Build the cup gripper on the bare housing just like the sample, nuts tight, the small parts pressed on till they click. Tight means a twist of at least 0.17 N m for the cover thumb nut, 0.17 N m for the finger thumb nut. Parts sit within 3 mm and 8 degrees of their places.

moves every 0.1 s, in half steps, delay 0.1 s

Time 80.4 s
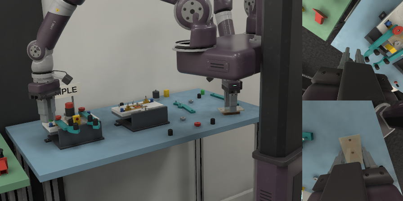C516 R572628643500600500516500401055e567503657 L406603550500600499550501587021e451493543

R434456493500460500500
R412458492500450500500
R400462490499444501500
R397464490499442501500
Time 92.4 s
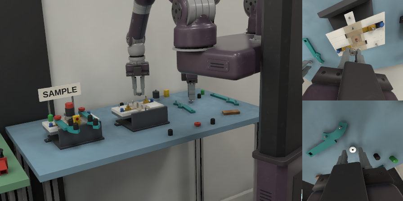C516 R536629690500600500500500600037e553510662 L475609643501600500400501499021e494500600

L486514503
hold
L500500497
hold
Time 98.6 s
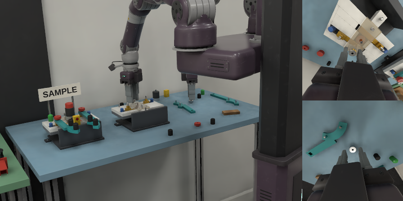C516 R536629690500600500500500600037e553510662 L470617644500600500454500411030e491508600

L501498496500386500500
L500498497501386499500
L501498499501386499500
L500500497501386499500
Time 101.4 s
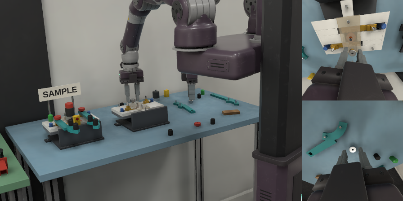C516 R536629690500600500500500600037e553510662 L470617644500600500403500477030e491509600

L500498497501502501470
hold
hold
hold
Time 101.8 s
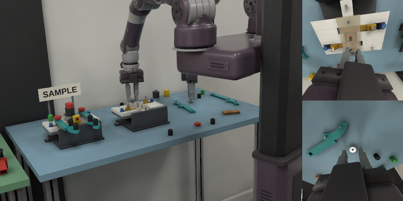C516 R536629690500600500500500600037e553510662 L470617644500600500403500478021e491508600

L501498499500508500500
L501498499500546500500
L501498499500588500500
L501498499500610500500
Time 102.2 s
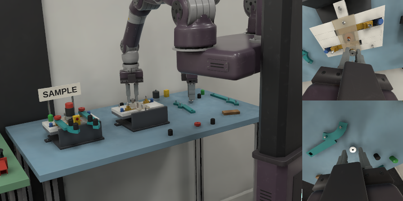C516 R536629690500600500500500600037e553510662 L470617644500600500401500510021e491508600

L501498499499614501500
L501498499500614503500
L501500499501614501500
L501500499500614500500
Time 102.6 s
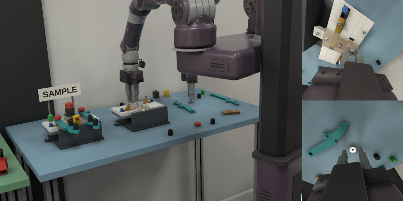C516 R536629690500600500500500600037e553510662 L470617644500600500441500580021e491508600

L501500499499614501500
L501500499499614501500
L501500499500614500500
L501500499500614500500
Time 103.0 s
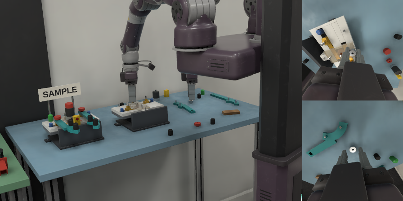C516 R536629690500600500500500600037e553510662 L470617644500600500510500600021e491509600

L501500499500614500500
L501500499500614503500
L501500499500614503500
L501500499499612501500
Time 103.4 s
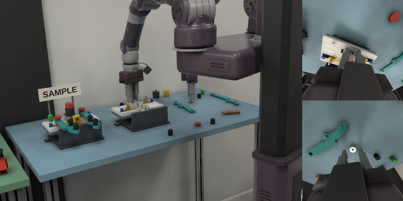C516 R536629690500600500500500600037e553510662 L470617644500600501586500551021e491508600

L501500499499614501500
L501500499499616501500
L501500499500614503500
L501500499500612503500
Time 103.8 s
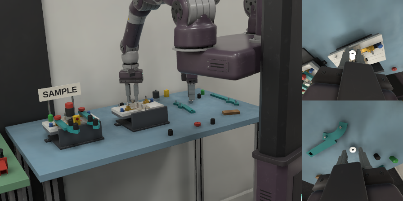C516 R536629690500600500500500600037e553510662 L470617644500600500598500481021e491509600

L501500499500614503500
L501500499499616501500
L501500499499614501500
L501500499501614501500
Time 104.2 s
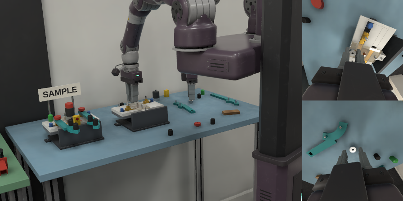C516 R536629690500600500500500600037e553510662 L470617644500600500542500409021e491509600

L501500499501614501500
L501500499501614501500
L501500499501616501500
L501500499500616503500
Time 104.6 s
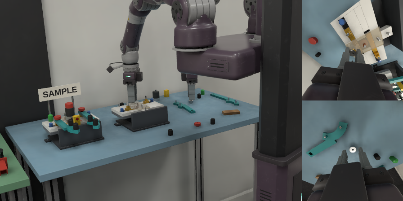C516 R536629690500600500500500600037e553510662 L470617644500600500471500404021e491509600

L501500499500606503500
L501500499500568500500
hold
L501500499500504500500
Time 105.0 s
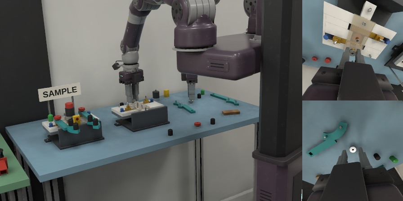C516 R536629690500600500500500600037e553510662 L470617644500600500421500439021e491509600

hold
L501498499
hold
hold
hold
L501498499500500500500
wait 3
L501498499500498500515
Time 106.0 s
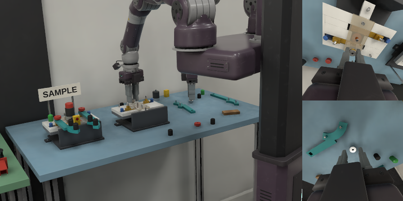C516 R536629690500600500500500600037e553510662 L470617644500600500420500440021e491509600

L501498499500498500509
L500498497
hold
hold
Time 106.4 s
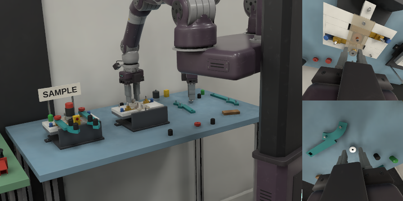C516 R536629690500600500500500600037e553510662 L470617644500600500421500439030e491509600

L500498497500470500500
L500498497501426499500
L501500499501396499500
L500500497501386499500
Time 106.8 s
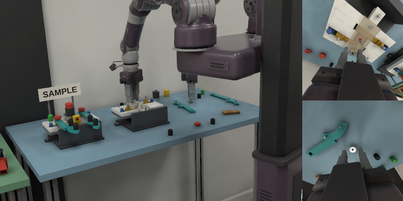C516 R536629690500600500500500600037e553510662 L470617644500600500446500416030e491509600

L500498497500384500500
L500496497500384500500
L503498497501388499500
L501498496501388499500
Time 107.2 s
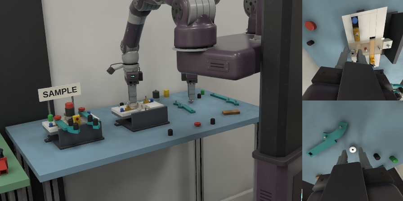C516 R536629690500600500500500600037e553510662 L470617644500600500536500407030e491509600

L500498497501386499500
L500498497501386499500
L500498497500386497500
L500498497500386497500
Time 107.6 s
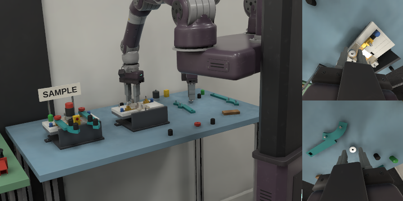C516 R536629690500600500500500600037e553510662 L470617644500600501589501455030e491509600

L500498497501386499500
L500498497500386500500
L500498497501386499500
L501498499501386499500
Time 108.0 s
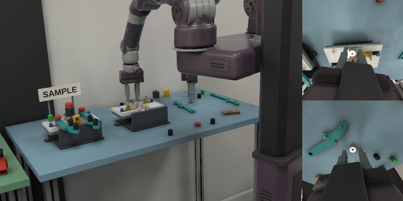C516 R536629690500600500500500600037e553510662 L470617644500600500593500536030e491509600

L500498497501388499500
L500498497501386499500
L500498497501386499500
L501498496501386499500
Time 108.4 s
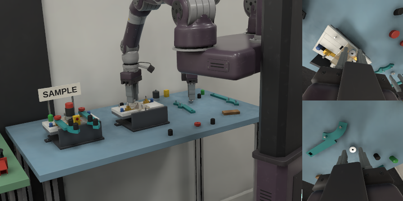C516 R536629690500600500500500600037e553510662 L470617644500600500527500596030e491509600

L500498497501384499500
L500498497501386499500
L500498497501386499500
L500498497501388499500
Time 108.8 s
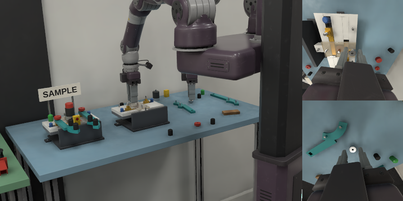C516 R536629690500600500500500600037e553510662 L470617644500600500446500584030e491509600

L501498499501388499500
L501498499501386499500
L500498497501384499500
L500498497500388500500
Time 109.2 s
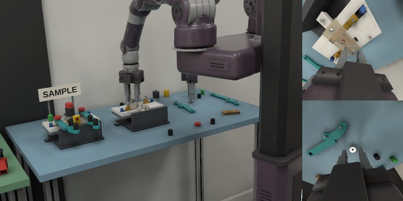C516 R536629690500600500500500600037e553510662 L470617644500600500404500527030e491509600

L500498497500414500500
L500498497500460500500
hold
hold
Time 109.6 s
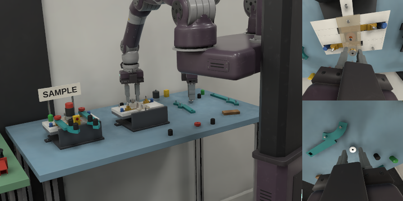C516 R536629690500600500500500600037e553510662 L470617644500600500402500478030e491509600

L501498496500502500470
hold
hold
L501498499
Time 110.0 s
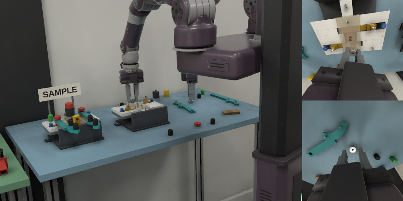C516 R536629690500600500500500600037e553510662 L470617644500600500402500479021e491509600

hold
L501498499500530500500
L501498499500574500500
L501498499500604500500
L501498499501612501500
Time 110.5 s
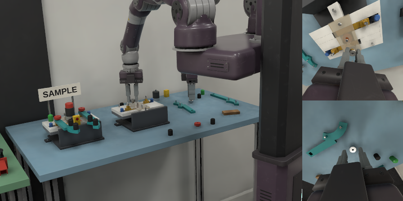C516 R536629690500600500500500600037e553510662 L470617644500600500401500513021e491509600

L501498499501614501500
L501498499500612500500
L501498499499614501500
L501498499500614503500
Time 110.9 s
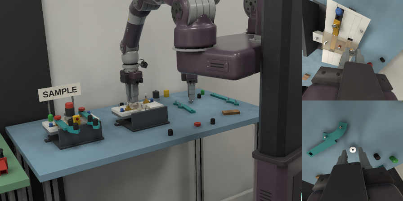C516 R536629690500600500500500600037e553510662 L470617644500600500452500587021e491509600

L501498499501614501500
L501498499500612500500
L500498497500614500500
L501498499499614501500
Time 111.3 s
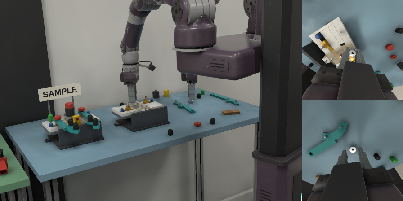C516 R536629690500600500500500600037e553510662 L470617644500600500533500594021e491509600

L501498499500614503500
L501498499501614501500
L501498499500614500500
L501498499499614501500
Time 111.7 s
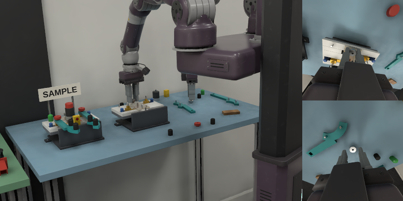C516 R536629690500600500500500600037e553510662 L470617644500600500592500539021e491509600

L501498499499614501500
L501498499500614503500
L501498499501614501500
L501498499501614501500
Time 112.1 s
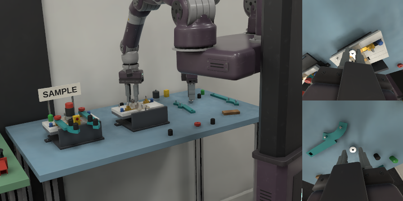C516 R536629690500600500500500600037e553510662 L470617644500600500591500458021e491509600

L501498499500614503500
L501498499500614503500
L501498499500614503500
L501498499501614501500
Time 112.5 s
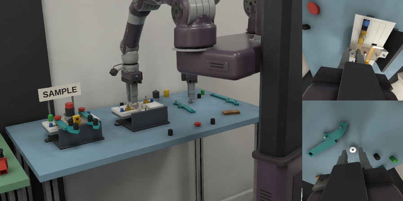C516 R536629690500600500500500600037e553510662 L470617644500600500540500408021e491509600

L503498497500614500500
L503498497500614500500
L503498497501614501500
L503498497500614503500
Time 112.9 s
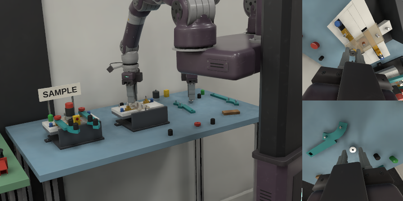C516 R536629690500600500500500600037e553510662 L470617644500600500459500409021e491509600

L503496497499586501500
L503496497500540500500
hold
hold
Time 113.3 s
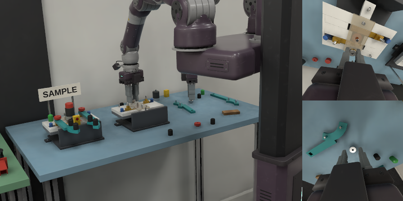C516 R536629690500600500500500600037e553510662 L470617644500600500421500439021e491509600

L503496497500500500514
L503496497500500500509
hold
L500500497501498499500
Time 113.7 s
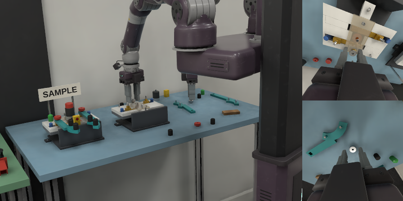C516 R537629690500600500500500600037e553510662 L471617644500600500420500440030e491509600

hold
L499498496500470500500
L500498497500426500500
L501498499501396499500
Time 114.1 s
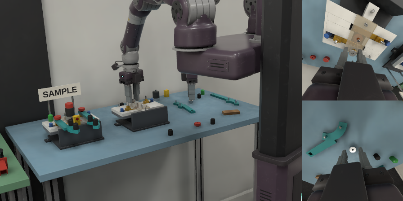C516 R536629690500600500500500600037e553510662 L470617644500600500438500422030e491509600

L500498497501388499500
L500498497500386497500
L501498496500386497500
L500498497500384500500
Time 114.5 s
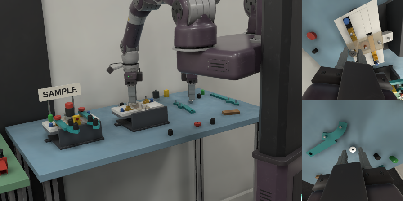C516 R536629690500600500500500600037e553510662 L470617644501600500516500401030e491509600

L500498497500388500500
L500498497501386499500
L501498496501386499500
L500498497499386499500
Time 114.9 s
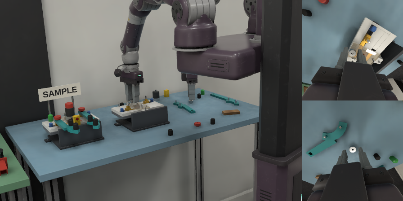C516 R536629690500600500500500600037e553510662 L470617644500600501578500437030e491509600

L500498497499386499500
L500498497501386499500
L501498496501386499500
L500498497501386499500
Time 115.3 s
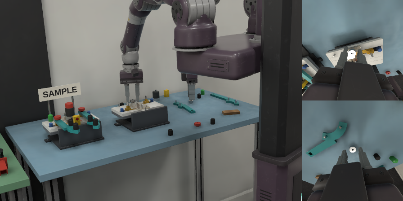C516 R536629690500600500500500600037e553510662 L470617644500600500599500515030e491509600

L501498499501386499500
L501498499501384499500
L500498497501386499500
L500498497501388499500
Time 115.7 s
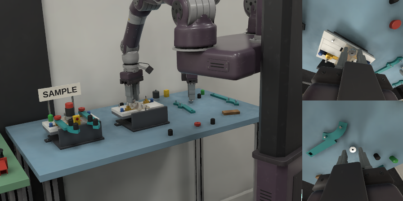C516 R536629690500600500500500600037e553510662 L470617644500600500546500589030e491509600

L500498497500388497500
L500498497500386497500
L500498497500384500500
L501498496500386500500
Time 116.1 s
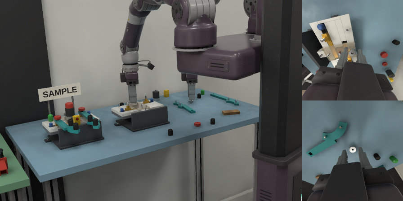C516 R536629690500600500500500600037e553510662 L470617644500600500465500594030e491509600

L501498496501386499500
L500498497501386499500
L500498497500386500500
L500498497500388500500
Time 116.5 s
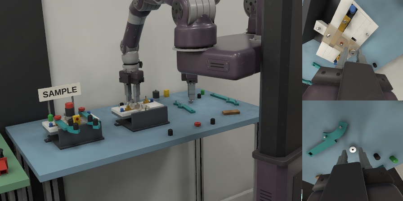C516 R536629690500600500500500600037e553510662 L470617644500600500411500546030e491509600

L501498499501388499500
L500498497501416499500
L500498497500460500500
hold
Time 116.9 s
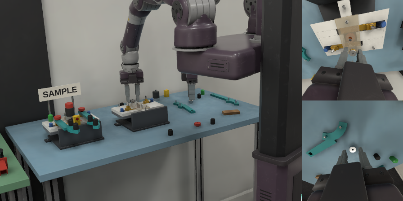C516 R536629690500600500500500600037e553510662 L470617644500600500402500479030e491509600

hold
L500498497500500500470
hold
hold
